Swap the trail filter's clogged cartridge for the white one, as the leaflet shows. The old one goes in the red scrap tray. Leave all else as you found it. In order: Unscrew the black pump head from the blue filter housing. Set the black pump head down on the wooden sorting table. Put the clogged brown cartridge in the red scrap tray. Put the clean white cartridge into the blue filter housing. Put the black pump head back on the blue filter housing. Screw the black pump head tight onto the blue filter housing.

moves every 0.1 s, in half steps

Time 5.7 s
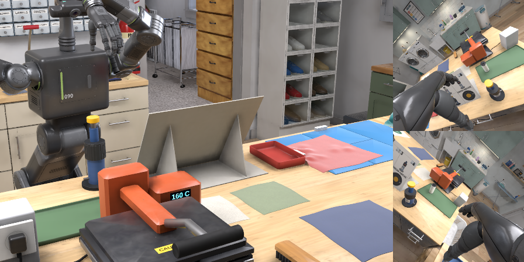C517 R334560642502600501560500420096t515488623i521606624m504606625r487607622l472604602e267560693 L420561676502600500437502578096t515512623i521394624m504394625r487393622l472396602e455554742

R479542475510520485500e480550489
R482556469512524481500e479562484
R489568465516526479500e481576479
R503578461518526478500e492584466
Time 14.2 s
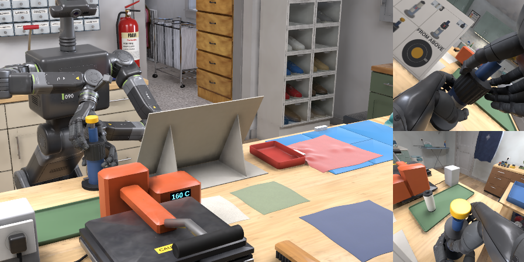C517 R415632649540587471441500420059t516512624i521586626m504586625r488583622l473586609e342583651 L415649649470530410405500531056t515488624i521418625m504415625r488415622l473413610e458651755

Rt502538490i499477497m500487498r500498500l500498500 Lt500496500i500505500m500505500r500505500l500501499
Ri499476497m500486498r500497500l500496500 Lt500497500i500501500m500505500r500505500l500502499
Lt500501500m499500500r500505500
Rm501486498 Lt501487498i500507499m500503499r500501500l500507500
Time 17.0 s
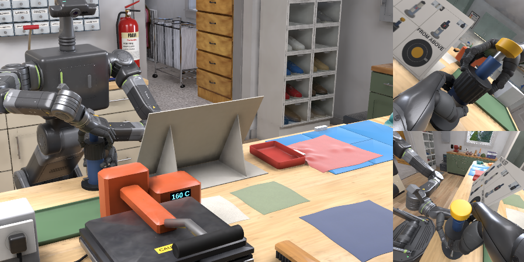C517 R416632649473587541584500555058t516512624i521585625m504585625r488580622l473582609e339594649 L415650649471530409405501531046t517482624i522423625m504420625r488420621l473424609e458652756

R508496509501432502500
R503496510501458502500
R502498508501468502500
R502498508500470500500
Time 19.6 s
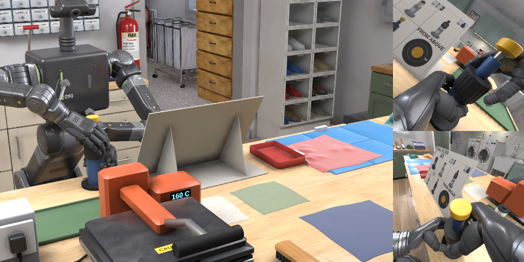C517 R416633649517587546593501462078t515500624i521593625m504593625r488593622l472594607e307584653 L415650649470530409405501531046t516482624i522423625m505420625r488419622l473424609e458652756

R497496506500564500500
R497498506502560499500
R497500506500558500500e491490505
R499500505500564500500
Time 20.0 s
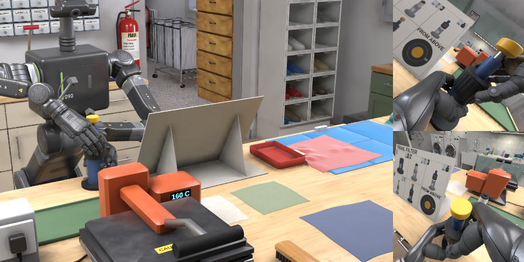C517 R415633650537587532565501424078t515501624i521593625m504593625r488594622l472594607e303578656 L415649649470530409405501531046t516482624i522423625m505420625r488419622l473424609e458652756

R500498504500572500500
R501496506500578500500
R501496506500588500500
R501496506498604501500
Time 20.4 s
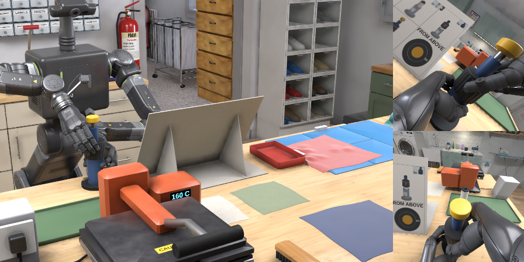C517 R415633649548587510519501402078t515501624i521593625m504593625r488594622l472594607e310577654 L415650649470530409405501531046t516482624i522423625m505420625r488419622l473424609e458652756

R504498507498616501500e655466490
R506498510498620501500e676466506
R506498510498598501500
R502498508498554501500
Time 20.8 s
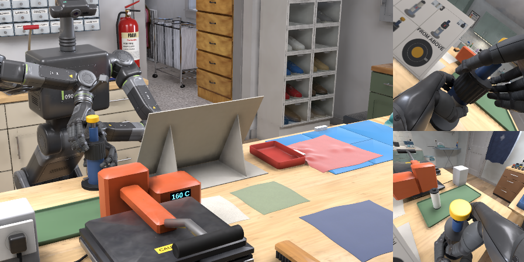C517 R415632649544587477453501412078t515501624i521593625m504593625r488594622l472594607e340571653 L415650649470530409405501531046t516482624i522423625m505420625r488419622l473424609e458652756

hold
hold
R498498501501500502500
R501498502
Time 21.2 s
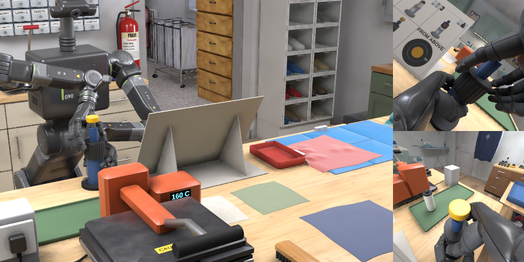C517 R415632649540587471440501420078t515501624i521593625m504593625r488594622l472594607e343572654 L415650649470530409405501531046t516482624i522423625m505420625r488419622l473424609e458652756

hold
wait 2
R500498500
R502500499
hold
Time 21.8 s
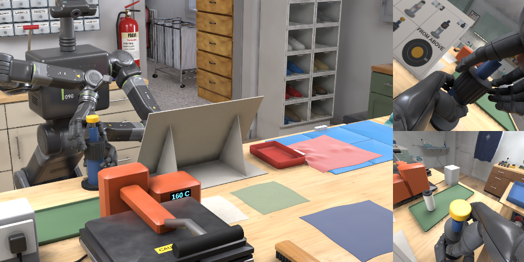C517 R415632649540587471440500420078t515501624i521593625m504593625r488594622l472594607e343572654 L415650649470530409405501531046t516482624i522423625m505420625r488419622l473424609e458652756

hold
hold
R499498503t500503500i500497500m500497500r500498500l500498501
R499498503500498500500t500509500i500491500m500491500r500492500l500493502
R499498503500496500500t500512500i500488500m500488500r500488500l500489502
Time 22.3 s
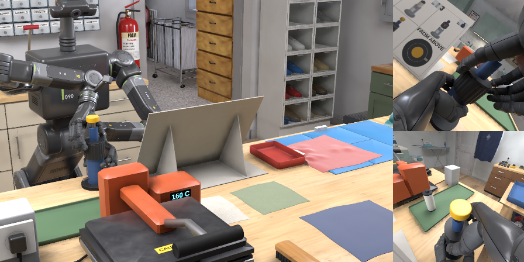C517 R415632649540587471441501419067t515506624i521587625m504588625r488589622l472590609e343572654 L415650649470530409405501531046t516482624i522423625m505420625r488419622l473424609e458652756

R501498502500486500500t500512500i500488500m500488500r500488500l500493501
R499498498500450500500t500504500i500498500m500499500r500495500l500496500
R497498495500410500500t501518499i500492500m500497500e370514489
R496498493500388500500t502532495i500484499m500493499
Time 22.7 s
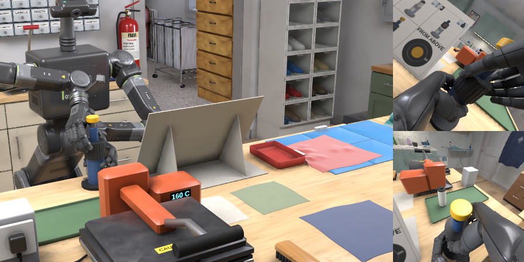C517 R415633649548587490478501403060t516510625i521584625m504585625r488581622l472583609e330573652 L415649649470530409405501531046t516482624i522423625m505420625r488419622l473424609e458652756

R498498492500384500500t502538492i500480498m500490498e342530510
R500498493500398500500e380530516
R501498495500414500500t502538490i499476496m501486497r500496500l500497500e418514517
R503498494502424499500
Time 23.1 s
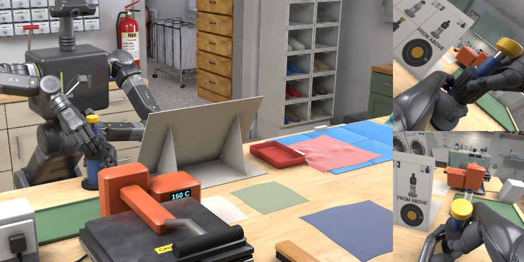C517 R415633649543588521542501409058t516512625i521585625m504585625r487580622l472582609e307578654 L415650649470530409405501531046t516482624i522423625m505420625r488419622l473424609e458652756

R504498495502430499500r500497500l500497500e473502509
R504498495501436497500r500495499
R505498497499442498500
R507498496499442498500t501535492i499479497m501487498e511542487
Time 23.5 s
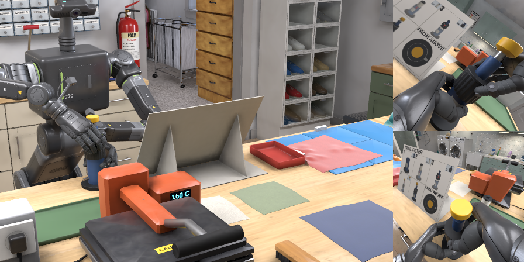C517 R416632649531587538576501435058t516511625i521584625m504585625r487578621l472580609e303579655 L415650649470530409405501531046t516482624i522423625m505420625r488419622l473424609e458652756

R507498496500436500500t500532493i499480498m501488499e524564482
R507498496500426500500t500532494i499482498m500489499r501497500e540574477
R508498498500418500500t500530494i499483498m500490499r501498500
R509498500500406500500t499529494
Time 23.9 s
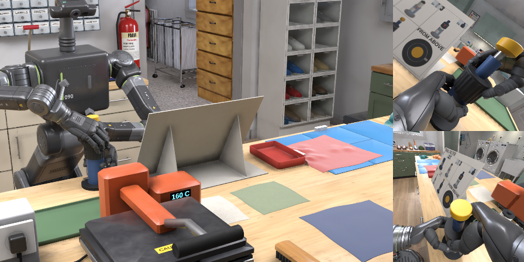C517 R416632649513587547596501473058t516510625i521583625m504584625r488578621l472580609e311591651 L415650649470530409405501531046t516482624i522423625m505420625r488419622l473424609e458652756

R510498501500392500500t499529495i499484499
R511500503502382499500e659516492
R512498505500378500500t499531494i499483498e682504509
R510498506501400502500t499533493i499482497e660496522
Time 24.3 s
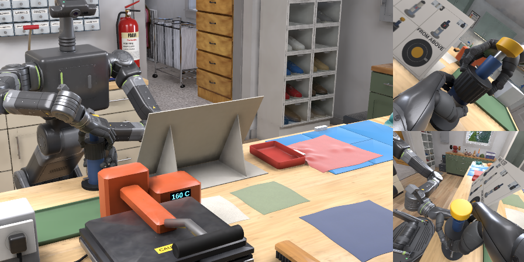C517 R416632650474587541584500554058t517510625i521583626m504584625r488578622l472580609e339595649 L415650648470530409405501531045t516482624i522423625m505420625r488419622l473424609e458652756

R506498506501434502500t499534492i499481497m501489498r500497500
R502498503499460503500t499535492
R502498503498470501500
R502498503498474501500r500498500
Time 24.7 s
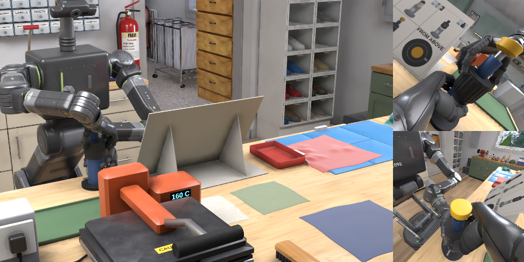C517 R416632650464587533566499575058t517510624i521583625m504584625r487578622l472580609e355594653 L415650648470530409405501531045t516482624i522423625m505420625r488419622l474424609e458652756

R503498505498474501500t498533493
R503498505499472503500
R503498505498472504500e550482522
R504500507499472503500t497532494i499483498e550462527
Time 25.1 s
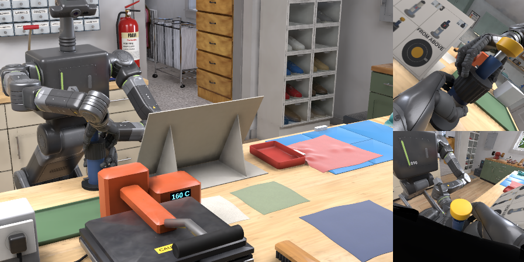C517 R416632650458587526552500586058t517510624i521583625m504584625r487578622l472580609e363593656 L415650648470530409405501531045t516482624i522423625m505420625r488419622l473424609e458652756

R502498503498478501500e541458523
Rt497532494m501491499r501499500
hold
Rt497532493
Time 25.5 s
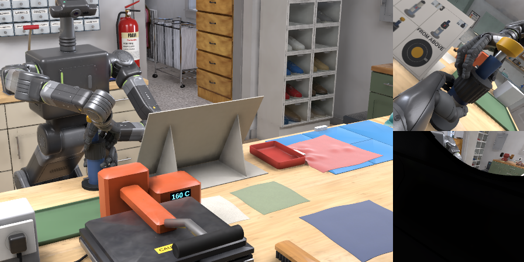C517 R416632650457587523546499589058t516510625i521583625m504584625r488578622l472580609e368588659 L415650648470530409405501531045t516482624i522423625m505420625r488419622l474424609e458652756

Rt497533493i499482498m500490498r500497499
R501498502500500500500
hold
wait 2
Rt497530494i499483498r501498500
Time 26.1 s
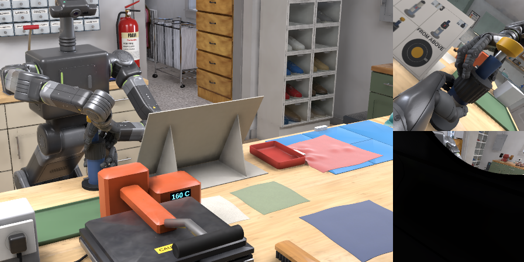C517 R416632650457587523546499589058t516511624i521583626m504584625r487578621l472580609e367588658 L415650648470530409405501531045t516482624i522423625m505420625r488419622l474424609e458652756

R500498504498500504500t498514499i500492500m500496500r500499500
R500498504498502504500t500499500i500501500m500501500r500501500
R501498502499510503500t500499500l500501500
R497500499499548503500t500499500i500502500m500502500r500502500l500502500
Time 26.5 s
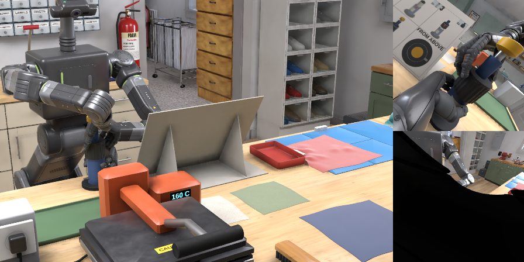C517 R416632650457587525550500586063t516507624i522585626m504585625r488579621l472580609e367588658 L415650648470530409405501531045t516482624i522423625m505420625r488419622l474424609e458652756

R494502497498590501500t500499500i500502500m500502500r500503500l500503500e358506445
R488498495500616500500t500498500i500504500m500504500r500504500l500505500e308520446
R486494496499622498500t500491500i500509500m500509500r500513500l500510499e304518467
R489492497499622498500t500493500i500507500m500507500r500512500l500509499e316498492
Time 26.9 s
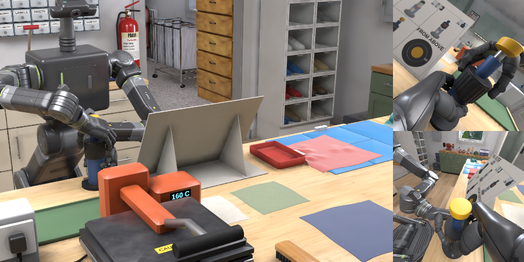C517 R416633649485587547596502529075t516502625i522591626m504592626r487588622l472589609e336590649 L415650648470530409405501531045t516482624i522423625m505420625r488419622l474424609e458652756

R492494502499620498500t499496500i500503500m500503500l501506499e334482512
R493498504500606500500l500504499e371474521
R494496506499588498500e409466522
R497498506499576498500t500501500e439458523
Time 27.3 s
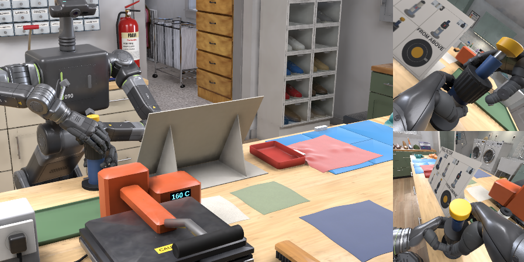C517 R416632649517587545593501462078t515500624i522592626m504593626r487593622l472594607e310585652 L415650648470530409405501531045t516482624i522423625m505420625r488419622l473424609e458652756

R497498506499570498500
R495498507502564499500
R495496507502558499500
R497498506500556500500e494490506
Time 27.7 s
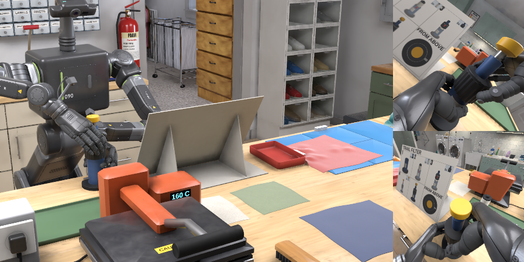C517 R416632649533587536572501431077t515501624i522592626m504593626r487593622l472595607e304576656 L415650648470530409405501531045t516482624i522423625m505420625r488419622l474424609e458652756

R500498507500562500500e502514496
R499500505500572500500e519522489
R500496504500580500500
R501496506498590501500
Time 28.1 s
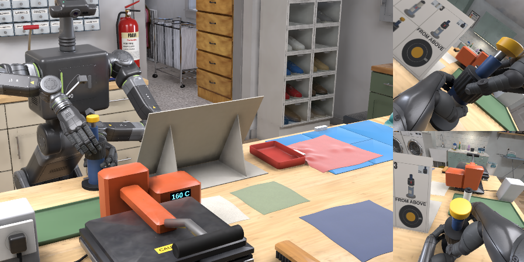C517 R415632649547587514527502404077t515501624i522592626m504593626r487593622l472595607e306578654 L415650648470530409405501531045t516482624i522423625m505420625r488419622l474424609e458652756

R503496510498604501500e622470483
R503496510498616501500e656462491
R503498510498622501500e676466506
R503498510498598501500
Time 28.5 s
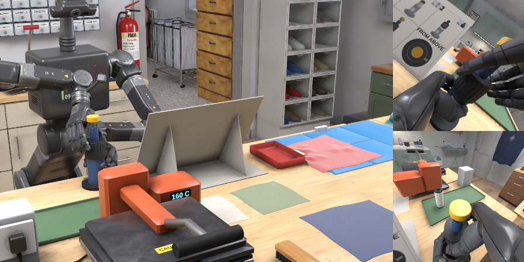C517 R415632649544587477453501412077t515501624i522592626m504593626r487593621l472595607e333572653 L415650648470530409405501531045t516482624i522423625m505420625r488419622l474424609e458652756

R502498508498554501500
hold
hold
hold
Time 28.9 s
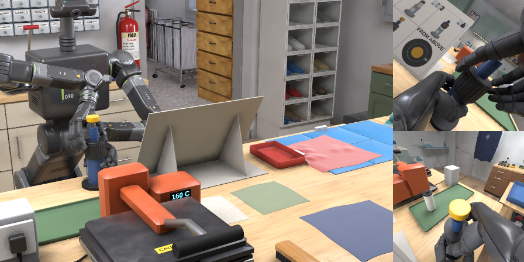C517 R415632649540587471440500420077t515501624i522592626m504593626r487593621l472595607e343572654 L415650648470530409405501531045t516482624i522423625m505420625r488419622l474424609e458652756

R503498501t500502500i499498500m500498500r500497500l500492502
R503498501500498500500t500508500i499493500m500492500r500491500l500490502
R500500500500496500500t500512500i500489500m500488500r500488500l500491501
R498500501500486500500t500511500i500490500m500488500r500488500l500494500
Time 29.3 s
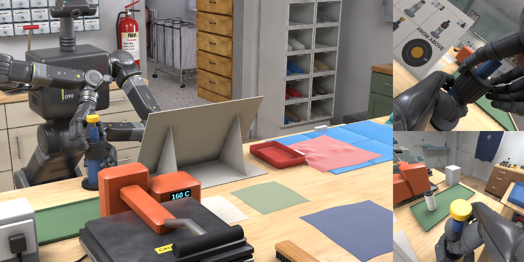C517 R415632649541587472442500419062t515508625i521585626m504585626r488583622l472584609e343572654 L415650648470530409405501531045t516482624i522423625m505420625r488419622l474424609e458652756

R497500499500450500500t500502500i500500499m500499500r500496500l500499500
R497498495500410500500t500516499i500495500m500497499e370514489
R496498493500388500500t501531495i500487499m500493498r500502500
R499498494500384500500t502539492i500481499m500490498e344534509
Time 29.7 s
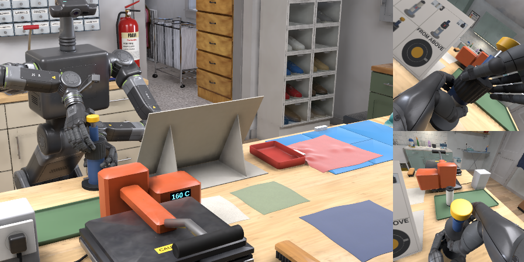C517 R416632649549587495487501401060t516510625i521584625m504585625r488581622l472584609e322575652 L415650648470530409405501531045t516482624i522423625m505420625r488419622l474424609e458652756

R499498494500398500500t502537492i499481498m501489498 Lt499463488i498520496r500506499l500502500
R500498493500412500500t502539491i499477497m501485498r500496500l500496500e416512518
R503498494500424500500t502538490
R504498495502430499500r500497500
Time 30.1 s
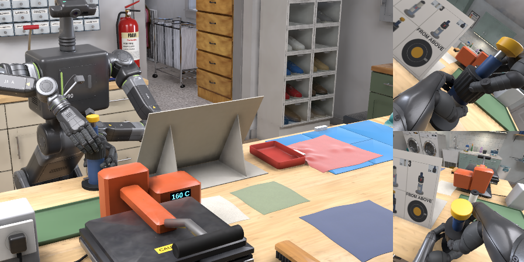C517 R416632649540588527553501415059t516512625i521585626m504585625r487579622l472580609e305578655 L415649648470530409405501531045t516482624i521423625m505420625r488419621l473424609e458652756

R504498495502434499500r500495499
R504498495501440497500
R506498494499440498500e511540487
R506498494500434500500t502536491i499479497e524558482 Le498504501
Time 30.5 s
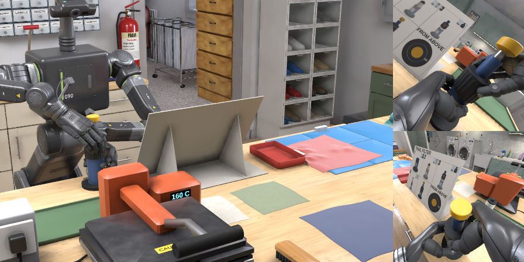C517 R416632649527587541583501444059t516511625i521584626m504584625r487577621l472580609e304582654 L415649648470530409405501531045t516482624i521423625m505420625r488419621l473424609e458652756

R507498496500426500500t501535492i499480497m500487498
R508498498500418500500t500533493i499482498m500488498r501499500
R509498500500406500500t499532494i499483498
R512498500501392502500t499530494m501489498
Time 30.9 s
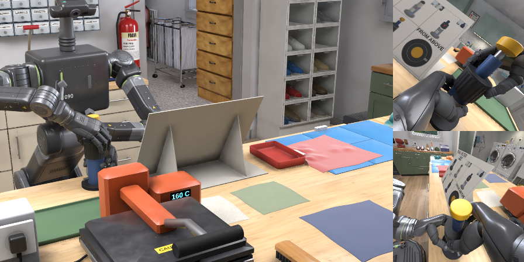C517 R416632649504587548599501490059t517510625i521584626m504584625r488577621l472580609e316591650 L415649648470530409405501531045t516482624i521423625m505420625r488420621l473424609e458652756

R513498502503382501500i499484498e668516492
R512498505503380501500e682504511
R508496507500402500500i499483498
R506496506500438500500t498532493i499482498r500498500
